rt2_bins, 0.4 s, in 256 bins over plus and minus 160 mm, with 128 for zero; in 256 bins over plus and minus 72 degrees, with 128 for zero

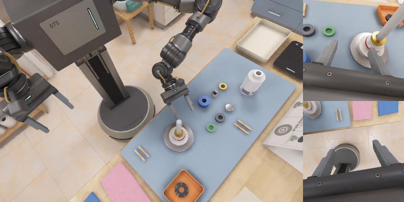R 486 -198 402, 25 7 -96, 26 -97 0, 80. L 606 180 106, 83 -10 -54, -12 -99 0, 66. Base. Camera 831 -43 840, -44 17 -88, 57 81 -12

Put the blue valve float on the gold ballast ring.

0 128 128 128 128 128 128 69 121 188 125 128 128 135 87 128 128 128
